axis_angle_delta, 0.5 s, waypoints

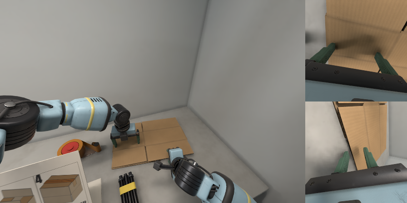R 501 -83 835, 72 13 -68, 67 12 73, 40. L 584 136 822, 1 -3 -100, 16 -99 3, 110. Base. Head 0 34. Camera 186 0 1364, 83 0 -56, 0 -100 0

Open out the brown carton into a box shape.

right position: 0.4 0.0 -1.0; rotation: 0.10 0.69 0.71 0.1
left position: -0.2 0.0 -0.6; rotation: 0.81 0.59 0.00 0.7; gripper: 11.0
base: 0.0 0.0 0.0
head: 0.0 0.1
